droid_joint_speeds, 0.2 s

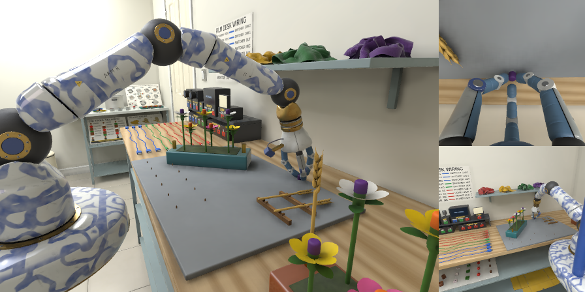R joints -12 54 -23 68 25 45 -75, 721 -1 31, 30 0 -95, 47 87 14, 14, tips 0 -15 147, 14 9 147, -12 7 147. Torso joints 538. Base. Camera 222 -549 323, 38 88 -28, 92 -40 -3

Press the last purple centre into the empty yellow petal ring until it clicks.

[0.00, 0.00, 0.00, 0.00, 0.00, 0.00, 0.00, 0.91, 0.000, 0.000, 0.000, 0.000, 0.000, 0.000, 0.011, -0.011, 0.001, 0.000, 0.000, 0.000, 0.00]
